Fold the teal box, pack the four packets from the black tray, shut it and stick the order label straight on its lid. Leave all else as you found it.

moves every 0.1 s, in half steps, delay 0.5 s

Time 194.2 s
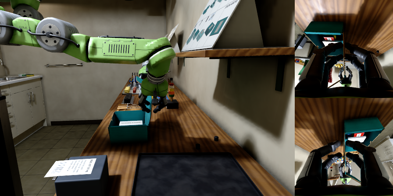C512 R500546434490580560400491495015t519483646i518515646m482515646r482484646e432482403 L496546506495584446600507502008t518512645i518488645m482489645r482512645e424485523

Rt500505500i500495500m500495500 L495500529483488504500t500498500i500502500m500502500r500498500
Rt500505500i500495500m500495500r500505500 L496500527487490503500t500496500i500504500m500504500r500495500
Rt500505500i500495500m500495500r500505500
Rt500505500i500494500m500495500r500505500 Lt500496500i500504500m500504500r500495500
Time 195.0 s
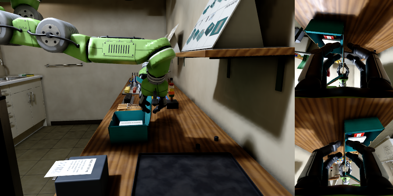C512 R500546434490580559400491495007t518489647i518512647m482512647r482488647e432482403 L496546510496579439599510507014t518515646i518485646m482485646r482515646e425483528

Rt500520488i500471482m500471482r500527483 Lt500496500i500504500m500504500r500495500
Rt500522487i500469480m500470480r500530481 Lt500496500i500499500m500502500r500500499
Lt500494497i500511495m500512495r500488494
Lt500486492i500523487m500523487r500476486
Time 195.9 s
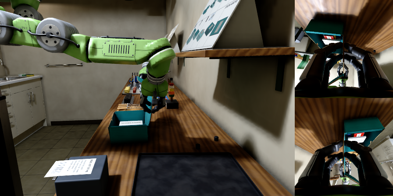C512 R500546434490580559401491495000t518494646i518506646m482506646r482494646e432482403 L496546510496579439599510507000t518506646i518491646m482492647r482507646e425482528

hold
R489498499500514497500 L486498498500486497500
R479500499499528496500e440578502 L478500497502472496500e439578487
R469500499498534497500e427594505 L468500495502464496500e426592485
R469502499498534497500e433582505 L468502495503464498500
R473504501499538496500e467538503 L471504492502460496500e431570481
R469506507499552493500 L469506487502448493500e409580470
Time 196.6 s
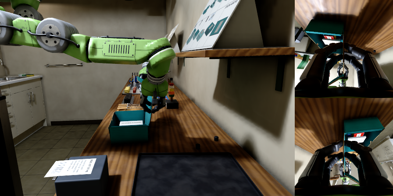C512 R500546434491580559400492496000t518494646i518506646m482506646r482494646e432482403 L496546510497579439599510508000t518505646i518493645m482493646r482506646e425482528

R459506510498568488500e374596521 L462508482501434489500e438554477
R447508517500580484500i500471481r500527483e420576515 L452512472500422487500e364582448
R443512525505590483500e343586531 L450516463498408481500i500527483r500472482e413558465
R445514534508598481500e343564528 L455518457495402481500
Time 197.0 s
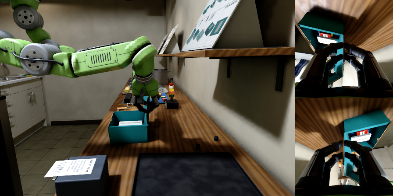C512 R495546434508581558402495519000t518493646i518506646m482507646r482494646e418499404 L492546509514580442594506532000t518506646i518493645m482493646r482505646e410499525

R454514539509598483500 L464520455493402482500
R467514542512594483500 L472520456491404482500
R472516542515590480500 L479520455488408479500
R473522534516570472500 L478524463489432470500
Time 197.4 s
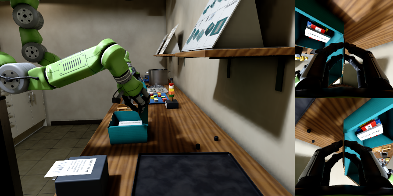C512 R489546437539580545422502563000t518493646i518506646m482507646r482494646e395513408 L485546506546578458568499573000t518506646i518493645m482492646r482505646e388514517

R471528518512536460500 L475530479495466458500t501480488i500527484r500473484
R467536503505508452500 L470536491500492452500
R468540498502498448500 L466538496504502448500
R472538500501494450500 L470538498507504451500
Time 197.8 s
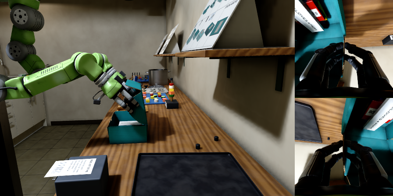C512 R482548444570570511481503598000t518493646i518506646m482507646r482494646e369522413 L479548499572570497506499600000t518506646i518494645m482492646r482505645e362522508

R477534500499492457500 L478534497506506457500
R483532498498494463500 L485532497507506464500
R487528500499494470500 L489528496505508471500
R491516502501496482500 L493516495502506483500t500480488m500530481r500472482
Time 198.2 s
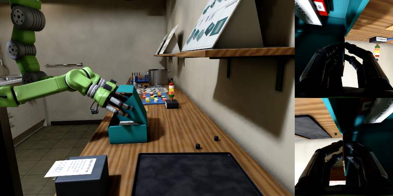C512 R477553446588547497505497600000t518493646i518506646m482507646r482494646e357526410 L474553496588546513483505598000t518506646i518494645m482492646r482505646e348526510

L496506495
R497500502
hold
Rt500514493i500480490m500480490r500519490
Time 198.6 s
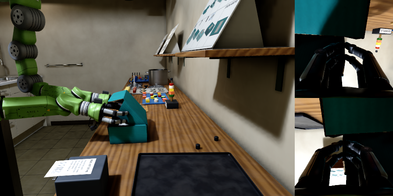C512 R473559446598520500500498600000t518493646i518506646m482507646r482494646e348530405 L470560496598519512488504599000t519506646i518493645m482493646r482506646e339530513

Rt500503498i500495498m500495498r500505498
Rt500499500i500501500m500501500r500499500
Rt500499500i500501500m500501500r500499500
Rt500499500i500502500m500502500r500499500
Rt500499499i500502499m500502499r500499499
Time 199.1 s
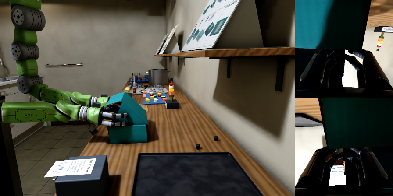C512 R473560446599515501499497600000t518492646i518506646m482507646r482493646e348531404 L470561495599514510489504599000t518506646i518493645m482493646r482506646e338531513

Rt500494500i500507500m500507500r500494500
Rt500489499i500510500m500510500r500490499
Rt500490500i500509501r500489500
Rr500495500
R487500500t500500501
R456500499t500502500
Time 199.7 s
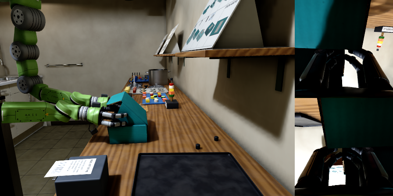C512 R473560446599515502499497600004t518489646i518509646m482509646r482489646e348531404 L470561495599514510490504599000t518506646i518493645m482493646r482506646e338531513

R423498497i500501500
R411492494
R422488496
R455490498
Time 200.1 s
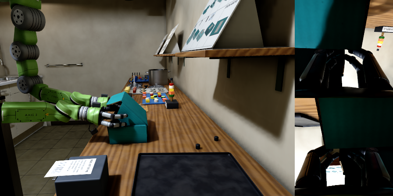C512 R473560446599515502499497600024t518478646i518518647m482518646r482480646e348531404 L470561495599514510490504599000t518506646i518493645m482493646r482506646e338531513

hold
R500498500
hold
hold
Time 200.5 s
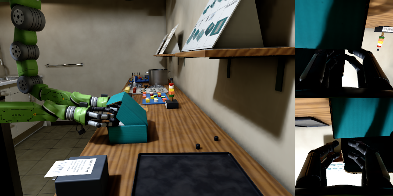C512 R458559446599515502499497600023t518480646i518519647m482519646r482480646e340529397 L470561495599514510490504599000t518506646i518493645m482493646r482506646e338531513

hold
R500500503
R501502504
Lt500479487i500526485m500529482
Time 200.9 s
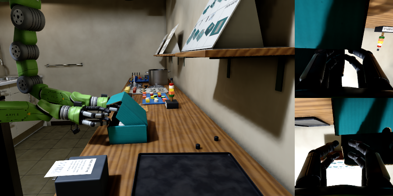C512 R454559446599515502499497600023t518480646i518519647m482519646r482480646e338528393 L470561495599514510490504599000t518506646i518493645m482493646r482506646e338531513

hold
hold
R507496454498510514500
R516490408497522531500m500501500
R522480396495522545500
